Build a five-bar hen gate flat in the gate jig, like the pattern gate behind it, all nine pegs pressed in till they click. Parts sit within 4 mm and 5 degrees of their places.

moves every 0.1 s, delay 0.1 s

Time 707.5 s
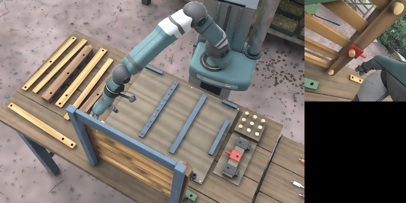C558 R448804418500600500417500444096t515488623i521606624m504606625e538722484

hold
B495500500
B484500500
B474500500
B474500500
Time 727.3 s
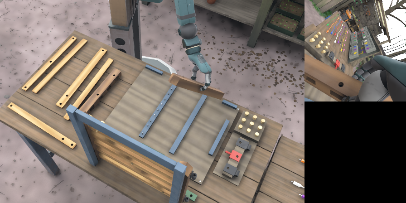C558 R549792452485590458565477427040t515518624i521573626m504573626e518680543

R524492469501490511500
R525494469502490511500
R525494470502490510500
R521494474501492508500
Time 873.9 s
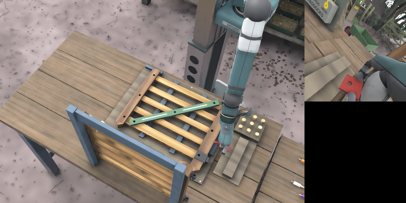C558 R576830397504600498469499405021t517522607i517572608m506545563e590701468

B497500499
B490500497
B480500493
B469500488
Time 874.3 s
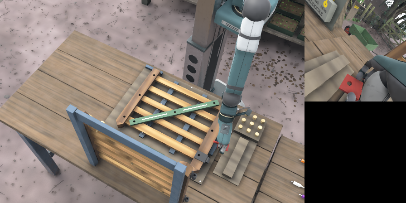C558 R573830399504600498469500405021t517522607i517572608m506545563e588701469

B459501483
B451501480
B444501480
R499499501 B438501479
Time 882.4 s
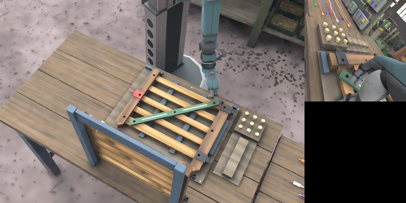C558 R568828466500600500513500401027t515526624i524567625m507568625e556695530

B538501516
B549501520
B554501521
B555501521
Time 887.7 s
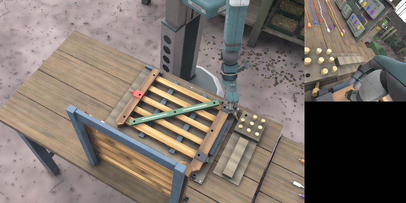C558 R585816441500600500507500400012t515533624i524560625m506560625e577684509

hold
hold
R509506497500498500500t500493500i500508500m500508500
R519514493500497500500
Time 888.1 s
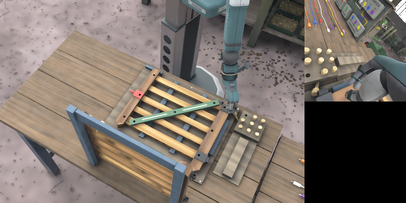C558 R585815441500600500507500400012t515533624i524560625m506560625e577684509

R529521489500495500500
R535525487500493500500t500497500
R536529488500493500500
R532530490500495500500
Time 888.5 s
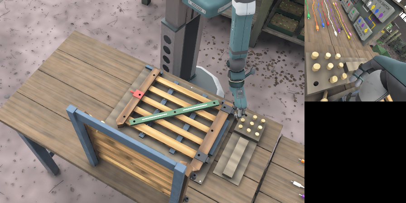C558 R594822437500600500513500401026t515527624i524568625m506568625e582692504

R520527494499497499500
R508522498
R502513501
hold
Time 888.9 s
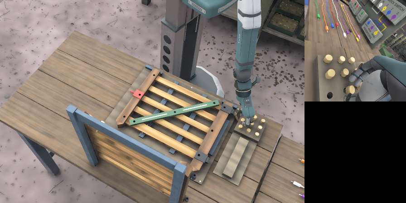C558 R605835434500600500520500402027t515526624i524568625m506568625e588703498

hold
hold
R499500499
R497500498500500501500
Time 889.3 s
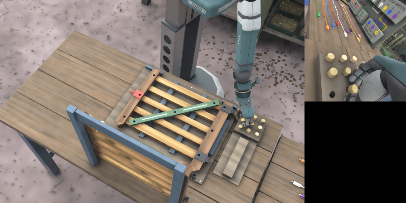C558 R605836434500600500520500402027t515526624i524568625m506568625e588704498

hold
hold
R500500500500500500500
hold
Rt500506500i500495500m500496500
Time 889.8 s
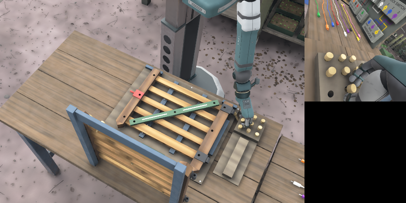C558 R604837433500600500520500402027t515526624i524568625m506568625e587704498

hold
Ri500495500m500496500
Rt500503500i500496500m500496500
Rt501505498i500497499m500498499
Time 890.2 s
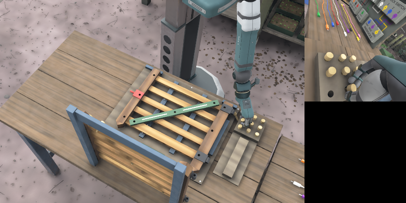C558 R604837433500600500520500402017t515531624i524563625m506564625e587704498

Rt502519493i498491497m500491496
Rt501505498i499497499m500498499
Rt501515495i499491497m500493497
Rt503527488i498484494m499486494
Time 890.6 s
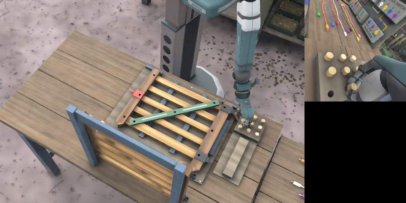C558 R604837433500600500520500402011t516535623i523561625m506561624e587704498

Rt505536481i497480491m499482491
Rt504534482i496482492m499484492
R500498500t503528486i496486494m499485493
R499489499t502524490i496489496m499488495
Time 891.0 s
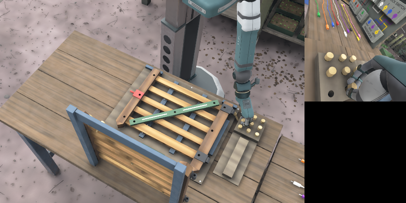C558 R604837433500600500520500402007t516538623i525558624m506561624e587704498

R496477499500501500500t502519492i498490497m500490496
R486466496500503500500t501515495i498492498m501492497
R475459493500505500500t500510497i498494498m501494498
R465459487500507500500t499505498i499496498m501496498
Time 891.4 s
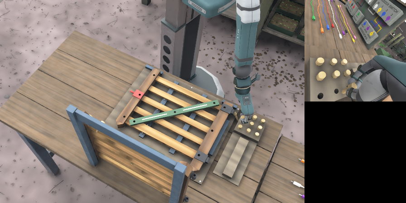C558 R600825432500600500517500401008t516537623i524559625m506561625e585697501

R459464482501508500500t499503499i499498499m500497499
R456473475501508500500t499502499m500498499
R455482469500508500500t500506498i499497499m500496498
R456492464500508500500t501512496i499495498m500494497
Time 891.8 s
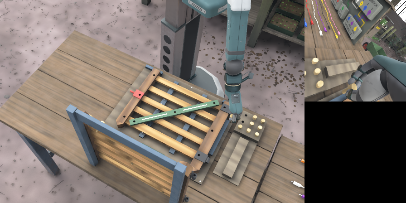C558 R583811423500600500505500400010t515535623i524559625m506561625e576689506

R457502461500508500500t501516494i499492497m500491496
R459510459500507500500t502519493i498491497m500490496
R460514459499506500500t502520492
R461517460499506500500
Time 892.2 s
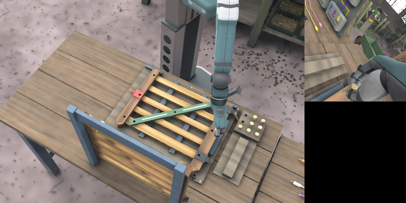C558 R565813406500600501493501400008t515536623i524558624m506561624e568697500

R463518463499505500500t501518493
R470516469499504501500t501515494i498492497m500491496
R478512477499503500500t500513496i499493498m500492497
R487507488t500512496i499494498m500493497
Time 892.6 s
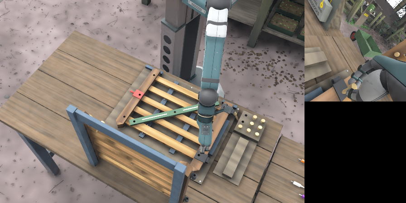C558 R551819392500600501486501401008t515536623i524559625m506561624e562715493

Rt500511496i499495498m500494497
R499500500t500509497i499496499m500495498
Rt500508498i499497499
Rt500510497i499496499m499493498
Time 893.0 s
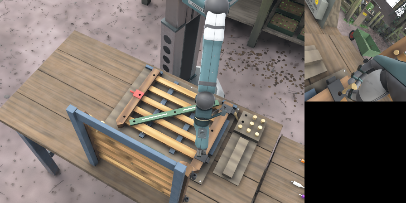C558 R549821390500600500485500401009t515536623i524559625m506561625e560720492

R501503499499498502500t500509497
R502507499498495504500m500494498
R502509500498495504500t500507498i499497499m500496498
R502509501498495504500t500505498i499498499
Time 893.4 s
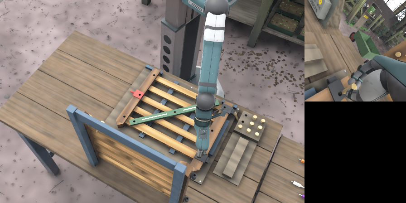C558 R549822389497600499489498401009t515536624i524558625m506561625e560721492

R501508500m500497498
R501506500499499501500m500496498
R500506500t500509498i499497499m500495498
R500508500t501515495i499494498m500492497
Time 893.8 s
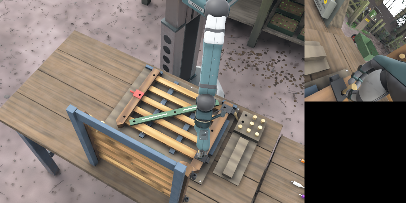C558 R549826389494600496494496400010t515535623i524559625m506561624e561723491

R500510500t502520493i498491497m500489496
R500511500t501518493i498492497m500490495
R500508500t501515495m500490496
Rt501513496i499494498m500492497
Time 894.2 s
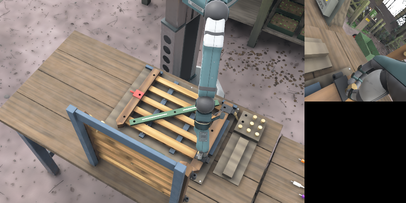C558 R549830389494600497494496400008t515536623i523558625m506561625e561726491

Rt500511496i499495498m500493497
Rt500510497i499496499m500494498
Rt500507498i499497499m500495498
Rt500503499i500499500m500498499
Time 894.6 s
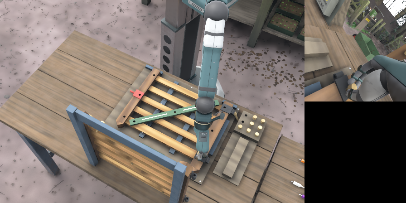C558 R549830389494600496494496400009t515536624i524558624m506561625e561726490

Rt500499500i500501500m500501500
Rt500498500i500503500m500503500
Rt500496500i500505500m500505500
Rt500492500i500508500m500507500
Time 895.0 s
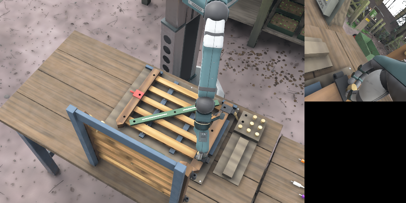C558 R549830389494600496494496400014t515533624i524561625m506563625e561726490

Rm500505500
Rm500502500
R500499500
R500491500
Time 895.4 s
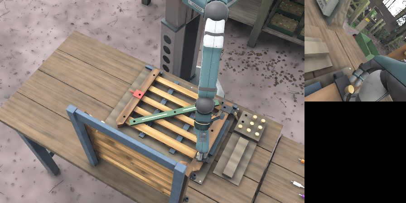C558 R549830389494600496494496400027t515526624i524567625m506569625e561726490

R500482499
R498484490502503497500
R495494480503508494500
R495504483502507495500
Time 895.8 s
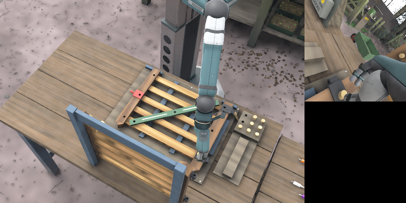C558 R549825386497600498490498401027t515526624i524568625m506568625e560725491

R498508493
R501510500
R502512502
R501514501500500500500
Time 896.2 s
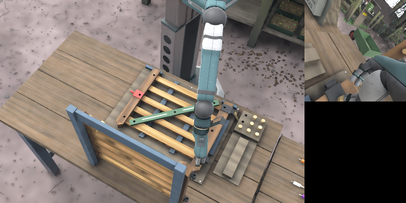C558 R548828384500600499486499401027t515526624i524568625m506568625e560734490

R500516501
R500517501
Rt501501501
hold
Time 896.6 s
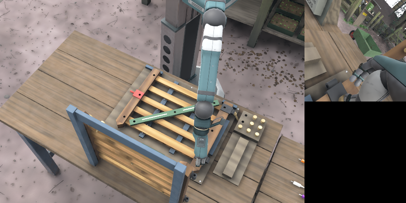C558 R548829384500600499485499401028t514525623i524568625m506568625e560736490

hold
R500504502
R503494504500499501500t501501501
R519492512499497501500
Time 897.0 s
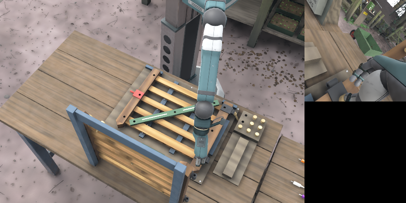C558 R548829384500600501485501401026t514527624i524568625m506568625e560735490

R538493524499495500500
R547497530499493500500t500499500
R548501531500492500500
R548503532501492500500
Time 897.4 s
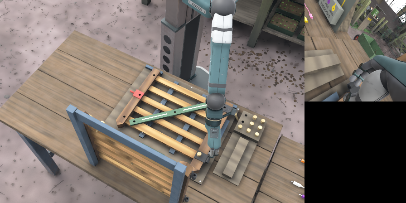C558 R564827394499600499494499400027t515526625i524568625m506568625e566721491

R548502534501492500500
R548502535500492500500
R548502535500492500500
R547503536501492499500
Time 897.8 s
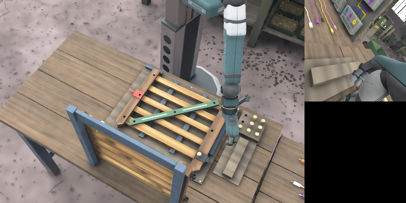C558 R585828409499600499506499400028t515525625i524568625m506568625e575710494

R546503537501492500500
R546502537501491500500
R545503537501491500500
R543506537500491500500
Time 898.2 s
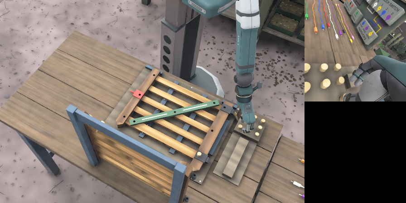C558 R604829425499600499519500402028t515525625i524568625m506568625e585703498

R539509535500492500500
R526516524501495500500
R513520511501497500500
R506514503
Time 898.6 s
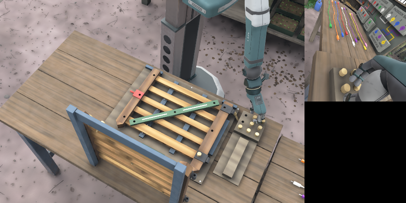C558 R617834437499600500529500404028t515525625i524568625m506568625e594702501

R503505501
hold
hold
Rt500506500i500497501m500496501
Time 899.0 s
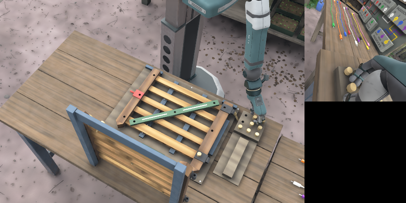C558 R618837437500600500530500405028t515525625i524568625m506568625e595705500

hold
Rt500506500i500496500m500495500
Rt500502500i500496500
Rt501512496i499493498m500493497
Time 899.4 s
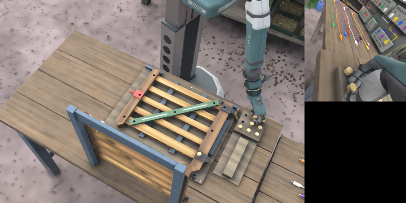C558 R618837437500600500530500405018t515531625i524564625m506564626e595705500

Rt500502500i500496500m500497500
Rt501514496i499494498m500494498
Rt502524490i498488496m500489495
Rt503528487i498487494m499487493
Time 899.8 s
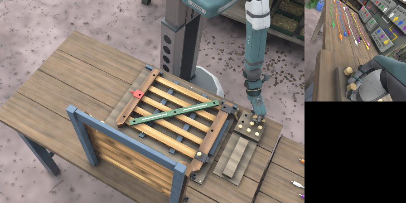C558 R618837437500600500530500405010t515535624i524561625m506561625e595705500

Rt502521491i498490496m499490495
Rt502517494i499491497m499491497
Rt501514495m500492497
Rt501513496i499492498
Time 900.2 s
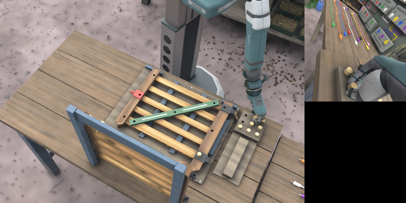C558 R618837437500600500530500405008t516538623i524561625m505560625e595705500

R500498500t500509497i498495499m501494498
R499488500t500507498i499496499m501496498
R495476501500501500500t499505499i499498499m501497499
R483469506500503500500t499503499i499498499m500498499
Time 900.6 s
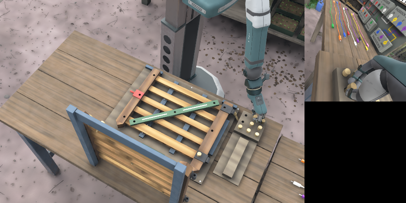C558 R618833437500600500530500405009t516536624i524561625m506561625e595703501

R470467511500506500500t499502499i499499499
R459472513500507500500t499501499i499499500m500499499
R453479516500508500500m500498499
R452490517500509500500t500506499i500497500m500497499
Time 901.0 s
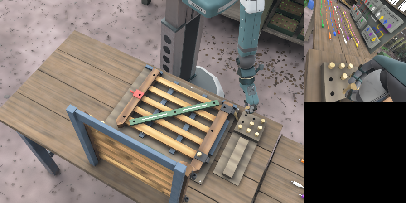C558 R604820442500600499521499402012t515534624i524561625m506561625e588690506

R453499517501509500500t501512496i499495498m500495498
R462505514501508501500t502516495i499493498m500493497
R473507510500505501500t501513496i499494498
R485505506500503501500t501510497m500494498
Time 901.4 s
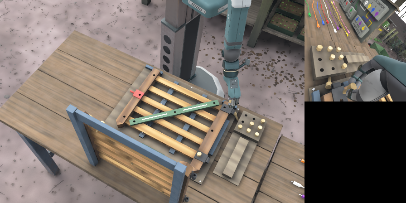C558 R587820449500600500509500400010t515536624i524561625m506560625e579685509

Rt501509497i499495498
Rt501508498i499496499m500496499
Rt500506498i499497499
R499501499t500505499m500497499
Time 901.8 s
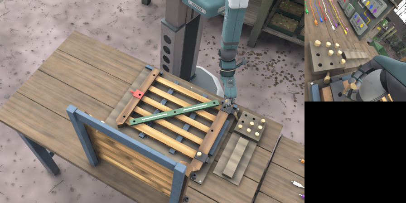C558 R585821450500600500508500400010t515535624i524560625m506560625e577686508

R499507499t500504499i500498499
R500512499t500503499m500498499
R500511499i500499500
R500508500t500503499
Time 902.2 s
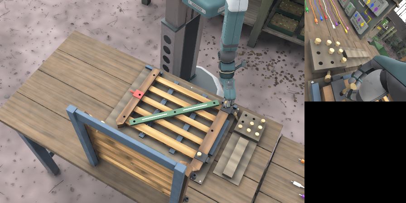C558 R584824449499600500508500400011t515534624i524561625m507560625e577688507

R500507501t500506499i499498500
R500508501t501507498i499497499m500497498
R500511500
R500511499t500505499i500498499m500497499
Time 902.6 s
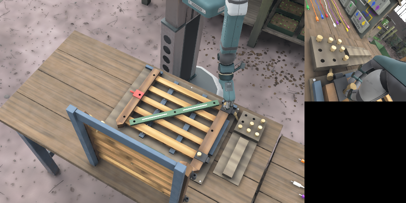C558 R584828450499600500508500400011t515535624i524561625m507561625e577691504

R500507500t500504499
Rt501508498i499496499m499496499
hold
Rt500502499i500499500m500499500
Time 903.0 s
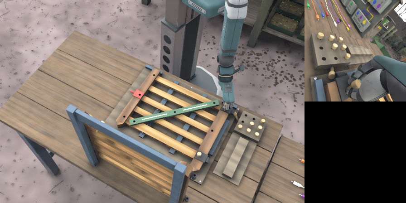C558 R584830450499600500508500400004t516539623i523559625m506558624e577693503

R500500500t499499500m500501501
R500502500t499498501i501500500
R500504501t500498501
R500505501t500497500m500501500
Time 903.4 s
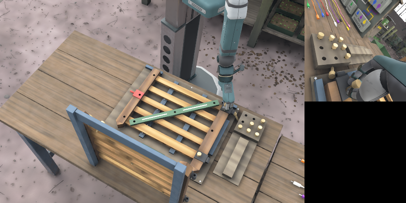C558 R584831450499600500508500400005t515539623i524559625m506558624e577693503

R500505501t500497500
R500503500
R500501500t500497501i500501501m500502501
hold
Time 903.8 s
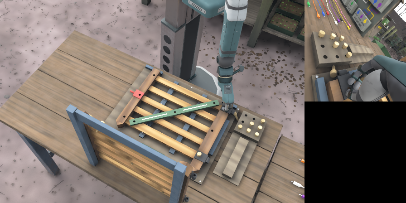C558 R584833450499600500508500400008t515535624i524559625m506559624e577695502

hold
hold
hold
Ri500501500
